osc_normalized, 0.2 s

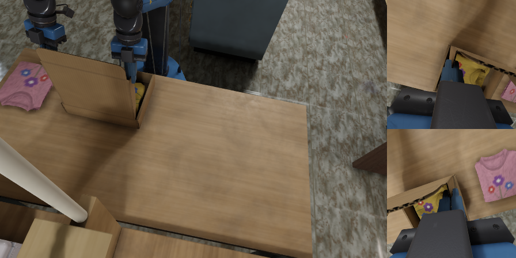R 616 -127 251, 29 -5 -95, -17 -99 0, 6. L 617 127 251, 30 4 -95, 14 -99 0, 3. Base. Camera 1125 348 901, -50 0 -87, -17 98 10

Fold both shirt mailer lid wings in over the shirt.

[-0.002, 0.002, 0.000, -0.005, 0.003, -0.007, 0.91, 0.000, 0.000, 0.000, 0.004, 0.010, 0.008, 0.91, 0.000, 0.000, 0.000]
